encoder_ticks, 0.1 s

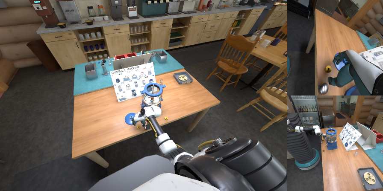R joints 9 4 81 35 -68 -58, 444 -173 47, 0 0 -100, 62 78 0, 51, tips 15 13 124, 24 79 126, 6 80 125, -10 40 66, -21 39 60. Torso joints 459. Base. Head -25 48. Camera 63 -37 839, 61 -28 -74, -42 -91 0
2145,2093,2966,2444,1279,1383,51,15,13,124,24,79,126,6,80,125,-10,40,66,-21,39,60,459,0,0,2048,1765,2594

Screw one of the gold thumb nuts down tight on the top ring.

2140,2084,2937,2443,1309,1363,37,16,25,123,24,75,126,6,75,124,-10,40,66,-21,39,59,459,0,0,2048,1766,2595
